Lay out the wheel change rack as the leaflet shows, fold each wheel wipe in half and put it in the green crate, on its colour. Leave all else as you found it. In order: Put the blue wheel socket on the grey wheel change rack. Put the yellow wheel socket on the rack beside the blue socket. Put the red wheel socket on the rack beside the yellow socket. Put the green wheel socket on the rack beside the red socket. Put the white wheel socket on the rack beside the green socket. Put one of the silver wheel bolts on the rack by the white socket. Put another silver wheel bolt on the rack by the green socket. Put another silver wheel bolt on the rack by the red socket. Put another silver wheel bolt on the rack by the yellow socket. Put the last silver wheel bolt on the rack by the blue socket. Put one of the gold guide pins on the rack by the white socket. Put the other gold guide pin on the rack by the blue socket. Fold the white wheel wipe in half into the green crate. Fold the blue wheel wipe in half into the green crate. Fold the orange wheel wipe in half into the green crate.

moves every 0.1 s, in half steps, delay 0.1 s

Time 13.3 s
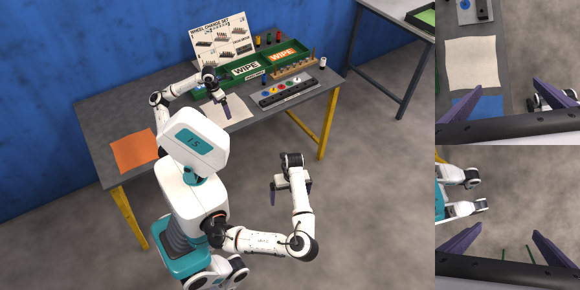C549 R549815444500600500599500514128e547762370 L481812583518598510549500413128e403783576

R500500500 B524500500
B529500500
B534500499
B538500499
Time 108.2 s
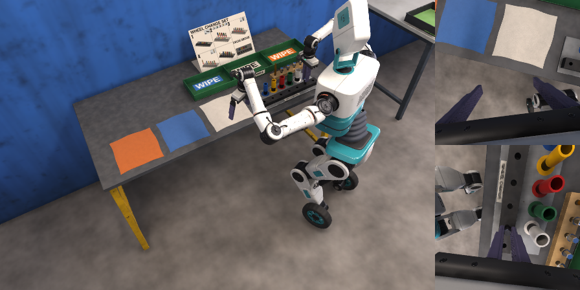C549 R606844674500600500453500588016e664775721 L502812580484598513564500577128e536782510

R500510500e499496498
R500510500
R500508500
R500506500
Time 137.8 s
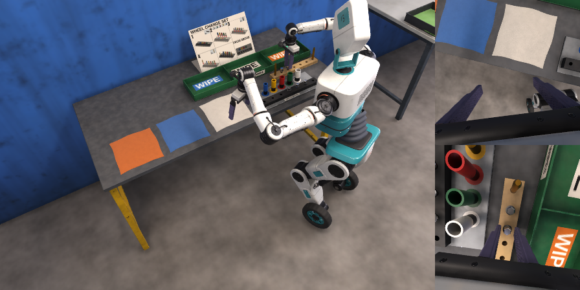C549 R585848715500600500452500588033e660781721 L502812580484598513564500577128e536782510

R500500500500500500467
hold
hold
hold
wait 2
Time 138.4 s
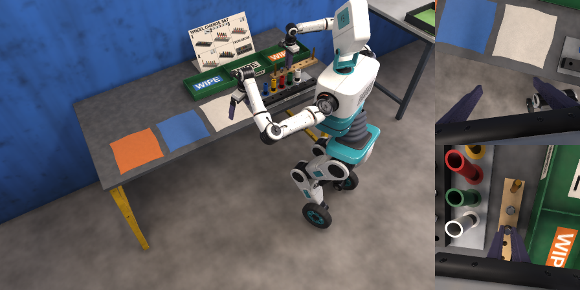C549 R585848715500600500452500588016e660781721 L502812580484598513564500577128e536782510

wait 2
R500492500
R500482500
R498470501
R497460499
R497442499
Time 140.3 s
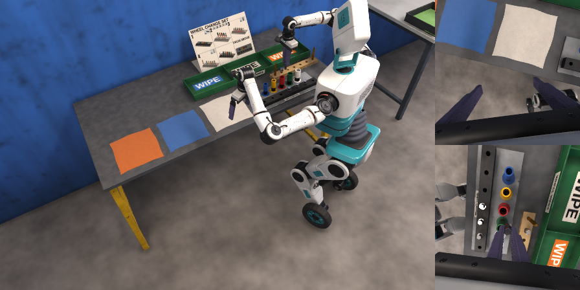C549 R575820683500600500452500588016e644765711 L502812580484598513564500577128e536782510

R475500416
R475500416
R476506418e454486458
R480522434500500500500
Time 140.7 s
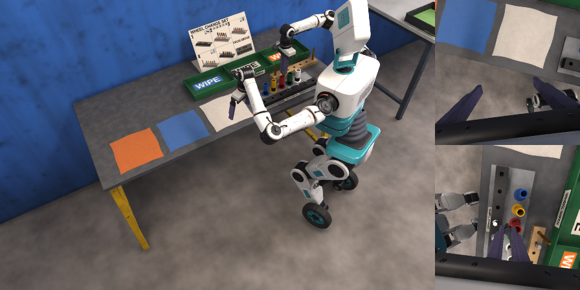C549 R570820664500600500453500588016e633763703 L502812580484598513564500577128e536782510

R485538454
R492550475
R498554492
R501550497
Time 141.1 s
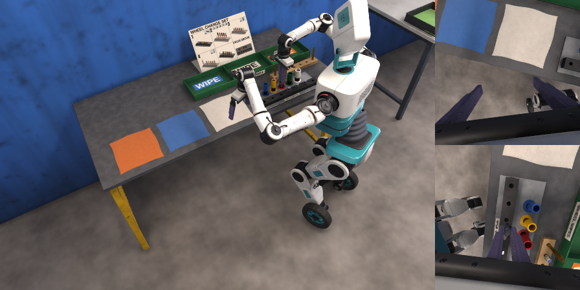C549 R566828653500600501453500589016e626764698 L502812580484598513564500577128e536782510

R500542500
R501530502
R501520502
hold
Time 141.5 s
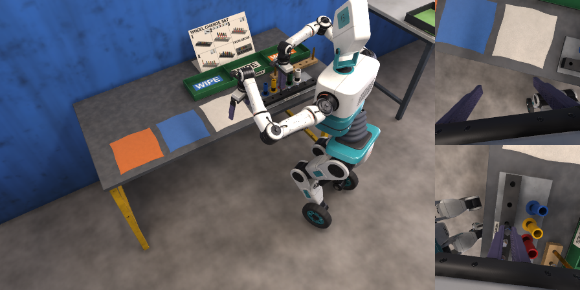C549 R567837653500600500453500588016e625769700 L502812580484598513564500577128e536782510

R500502500
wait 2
R501502497
R500506496
R501508497
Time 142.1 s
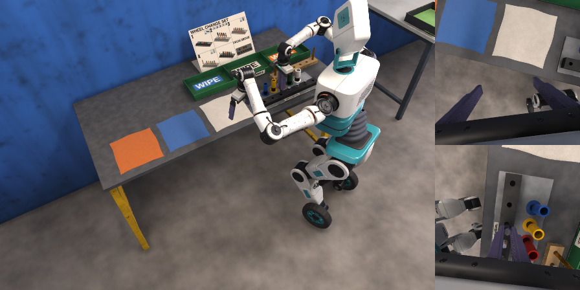C549 R567839653500600500453500588016e625769700 L502812580484598513564500577128e536782510

R501510497
R502508499
R500506500
R498506501
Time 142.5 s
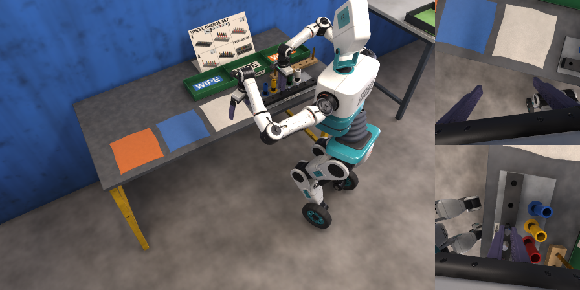C549 R567841652500600500453500588016e625770700 L502812580484598513564500577128e536782510

R500508500
R500508500
R502510499
R502510499
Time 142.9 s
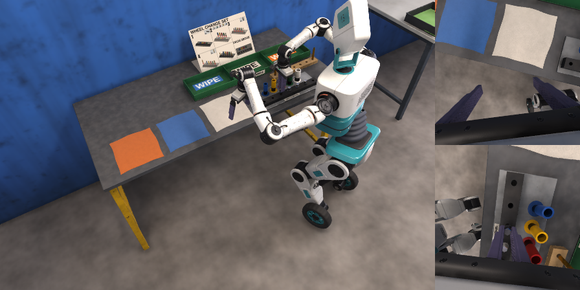C549 R567843652500600500453500588016e625771700 L502812580484598513564500577128e536782510

R500510500
R500510500
R500510500
R500508500
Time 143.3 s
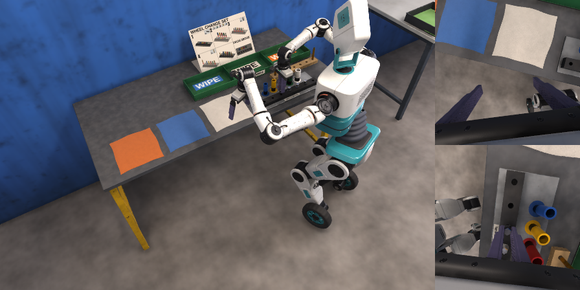C549 R567845652500600500453500588016e624772700 L502812580484598513564500577128e536782510

R498506501
R500506500
R499506498
R499506498
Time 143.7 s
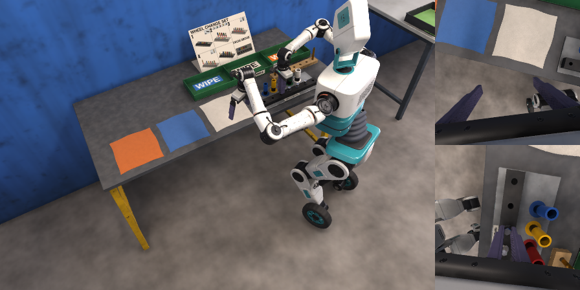C549 R567847652500600500453500588016e624773700 L502812580484598513564500577128e536782510

R500506500
hold
hold
R500500500
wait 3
R500500500500500500517
hold
hold
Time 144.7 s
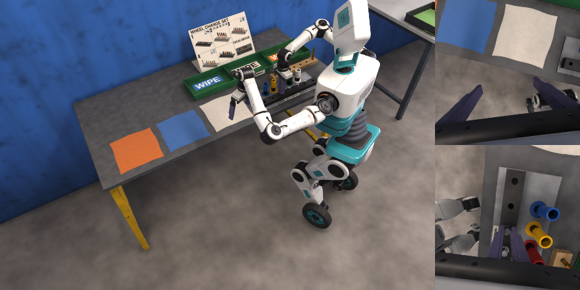C549 R567847652500600500453500588016e624773700 L502812580484598513564500577128e536782510

hold
hold
hold
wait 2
R500488500
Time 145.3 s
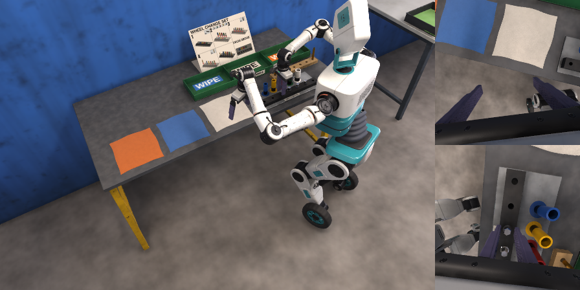C549 R567847652500600500453500588033e624773700 L502812580484598513564500577128e536782510

R500472500
R501454502
R499442503
R502434508
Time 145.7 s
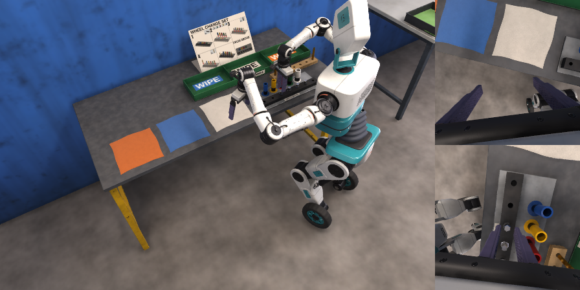C549 R567840652500600500453500588033e625771700 L502812580484598513564500577128e536782510

R503434519
R507452544
R511474566
R511488580
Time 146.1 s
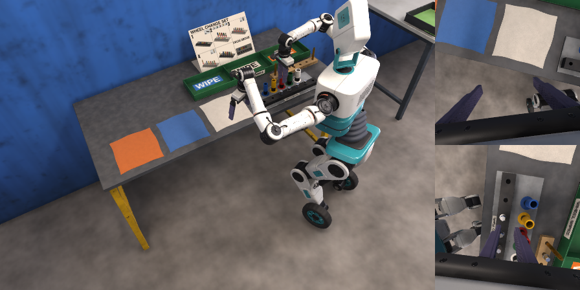C549 R568828659500600500453500588033e629766701 L502812580484598513564500577128e536782510

R511496584
R509500585
R509500583
R510500582
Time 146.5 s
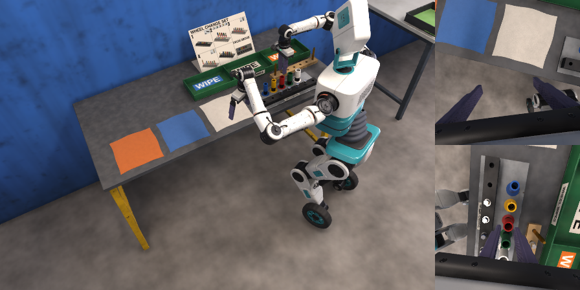C549 R570826678500600500453500588033e637768708 L502812580484598513564500577128e536782510

R512502581
R510502582
R508502581
R508512577e519506511
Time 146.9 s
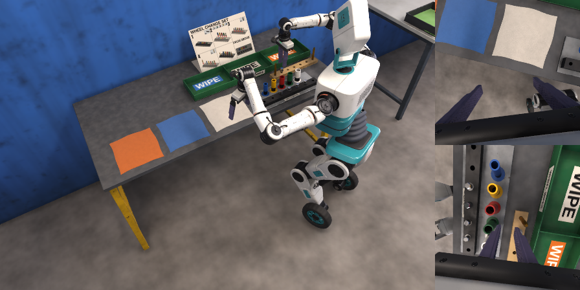C549 R572827696500600500453500588033e644770713 L502812580484598513564500577128e536782510

R508524568
R505538545500500500500
R502548521
R501548506
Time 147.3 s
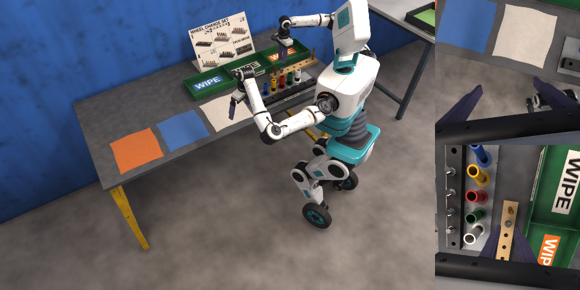C549 R574833709500600499453501588033e648773716 L502812580484598513564500577128e536782510

R501542502
R501530502
R502520499
R502510499
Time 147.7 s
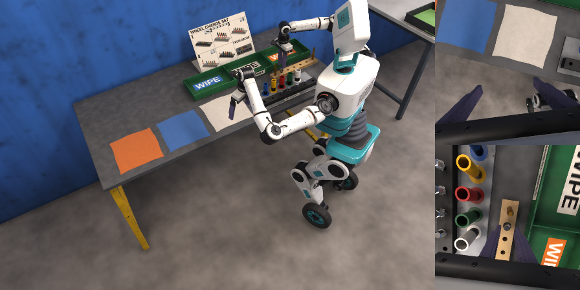C549 R574842709500600500453500588033e648777717 L502812580484598513564500577128e536782510

R500504500
hold
hold
R500506500
R502512499
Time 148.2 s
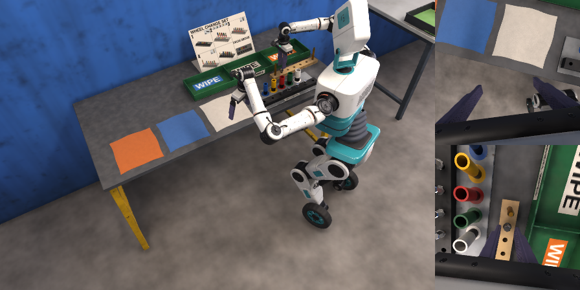C549 R574843709500600500453500588033e649778717 L502812580484598513564500577128e536782510

R502518499
R500520500
R499518498
R499512498
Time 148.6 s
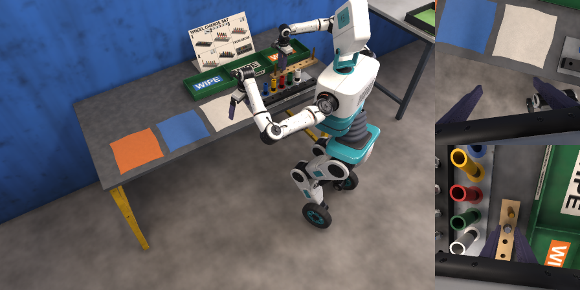C549 R574846709500600500453500588033e649780718 L502812580484598513564500577128e536782510

R500508500
hold
R500502500
hold
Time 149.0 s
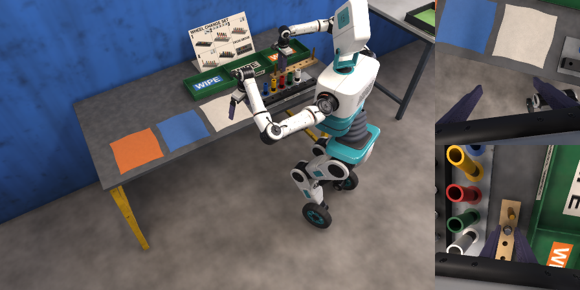C549 R574848709500600500453500588033e649781718 L502812580484598513564500577128e536782510

hold
R500500500500500500467
hold
hold
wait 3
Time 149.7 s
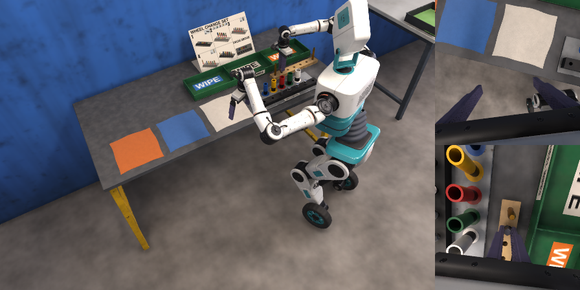C549 R574848709500600500453500588016e649781718 L502812580484598513564500577128e536782510

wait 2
R500492500
R500482500
R500470500
R500460500
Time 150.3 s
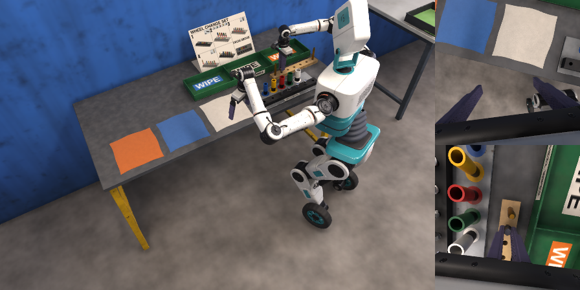C549 R574846709500600500453500588016e649780718 L502812580484598513564500577128e536782510

R497440499
R497422499
R496414493
R495420480e486456482
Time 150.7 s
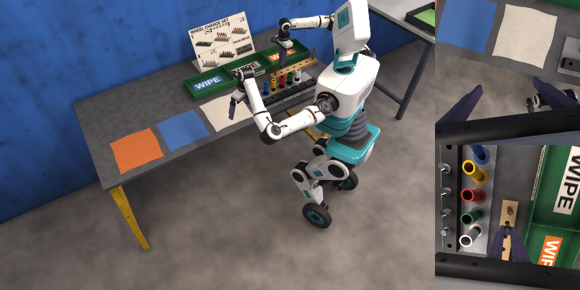C549 R574834709500600500453500588016e648775716 L502812580484598513564500577128e536782510

R487444457
R480470434
R475488421
R473494415
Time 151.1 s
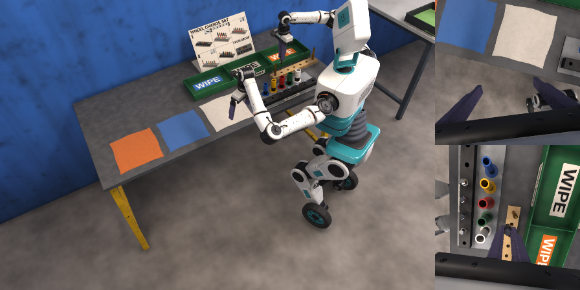C549 R571821700500600500453500588016e644767712 L502812580484598513564500577128e536782510

R474500414
R475502416
R474500417
R472500418
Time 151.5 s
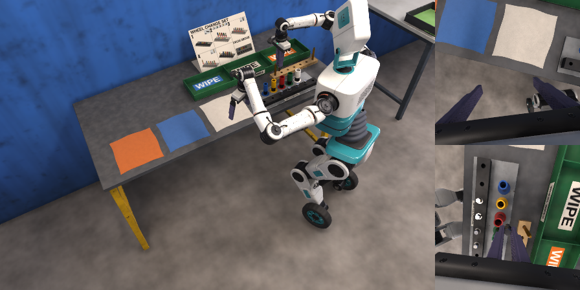C549 R565820681500600500453500588016e635765706 L502812580484598513564500577128e536782510

R473500415
R472500413
R473504415
R474510419
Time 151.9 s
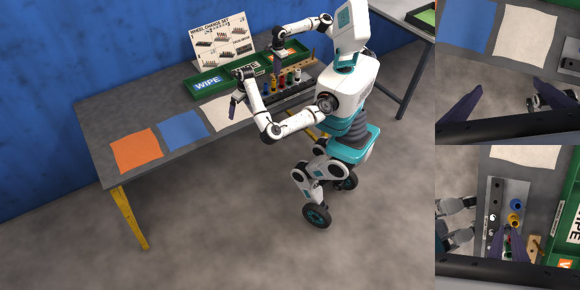C549 R559820662500600500453500588016e625764697 L502812580484598513564500577128e536782510

R477522433e468500458
R483536448
R490546471
R495552491
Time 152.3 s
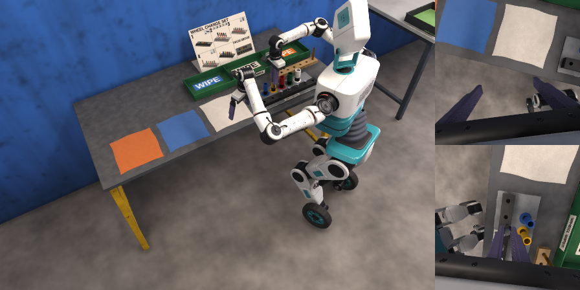C549 R554825647500600500453500588016e617765687 L502812580484598513564500577128e536782510

R499550498
R500542500
R500532500
R501522502
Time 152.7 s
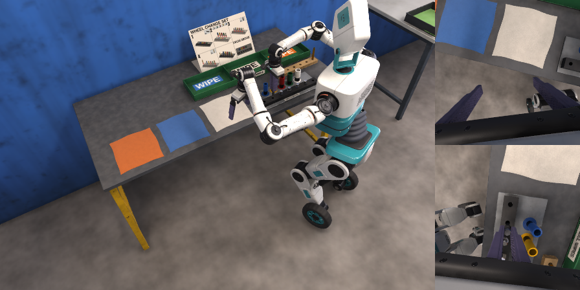C549 R554836645500600500453500588016e616769688 L502812580484598513564500577128e536782510

R500510500
hold
hold
R500500500
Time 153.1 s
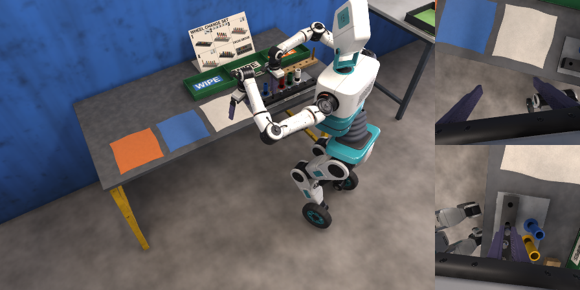C549 R554839645500600500453500588016e615771689 L502812580484598513564500577128e536782510

R499502498
R499504498
R499506498
R499506498
R500506500
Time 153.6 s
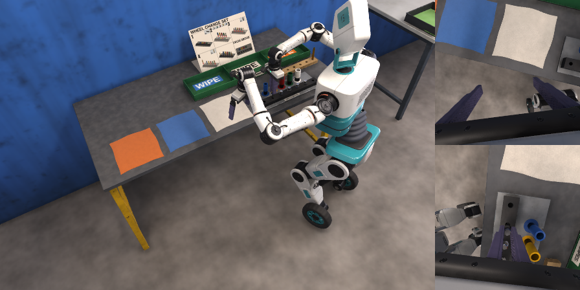C549 R554840645500600500453500588016e615771689 L502812580484598513564500577128e536782510

R500506500
R500508500
R500508500
R500510500
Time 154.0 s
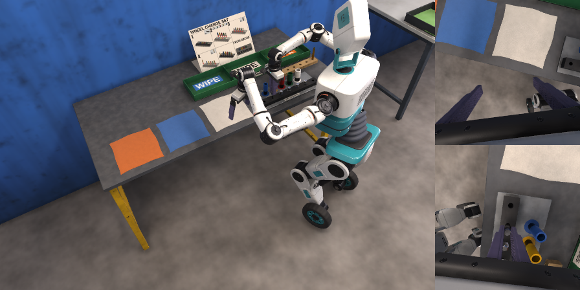C549 R554842645500600500453500588016e615772689 L502812580484598513564500577128e536782510

R500510500
R501510502
R501510502
R500508500
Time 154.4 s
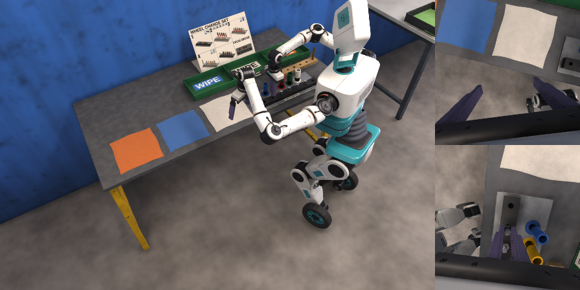C549 R554844645500600500453500588016e615773689 L502812580484598513564500577128e536782510

R500508500
R500506500
R500504500
R500506500
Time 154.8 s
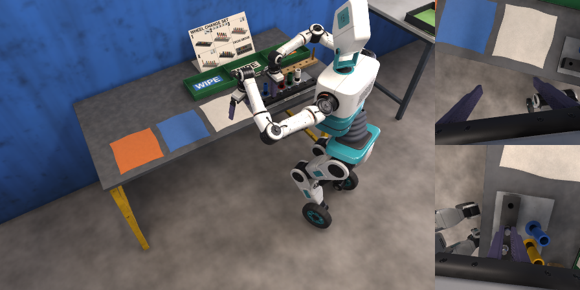C549 R554846645500600500453500588016e614774689 L502812580484598513564500577128e536782510

R499506498
R500504500
R500504500
R500502500
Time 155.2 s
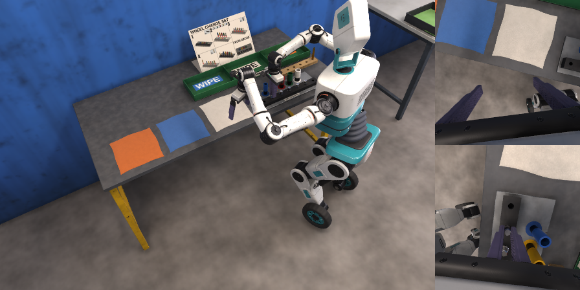C549 R553847645500600500453500588016e614775689 L502812580484598513564500577128e536782510

hold
hold
R500500500500500500517
hold
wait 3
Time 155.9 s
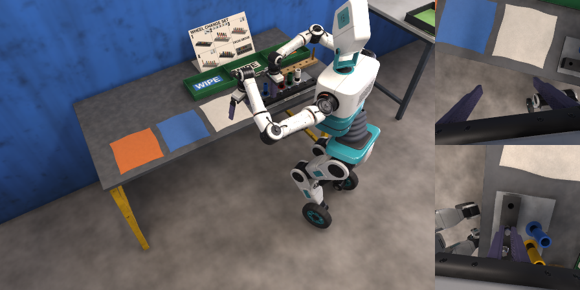C549 R554847645500600500453500588026e614775689 L502812580484598513564500577128e536782510

hold
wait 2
R500486500
R500468500
R500452500
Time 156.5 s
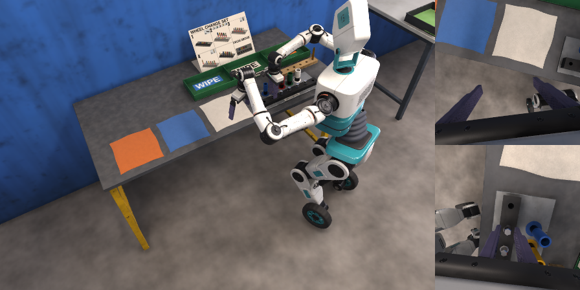C549 R553846645500600500453500588033e614774689 L502812580484598513564500577128e536782510

R500442500
R497434499
R501430502
R513434516
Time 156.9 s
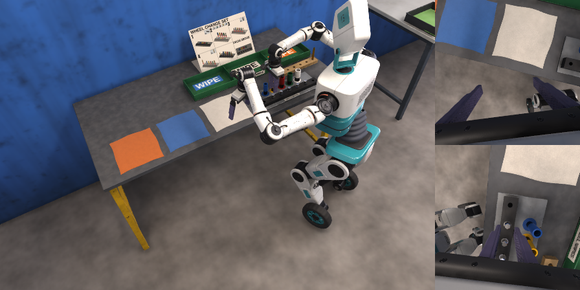C549 R553833645500600500453500588033e615769688 L502812580484598513564500577128e536782510

R528444533
R543466550
R553488561
R554498567
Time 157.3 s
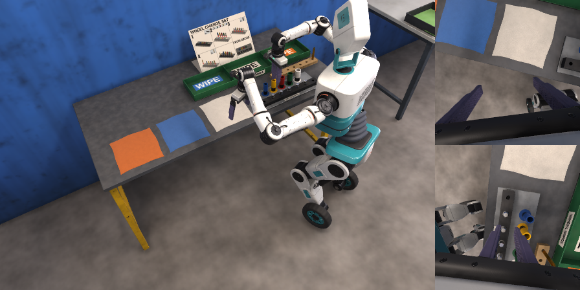C549 R559822652500600500453500588033e622763693 L502812580484598513564500577128e536782510

R554500567
R554500567e560500548
R553500565
R555500564
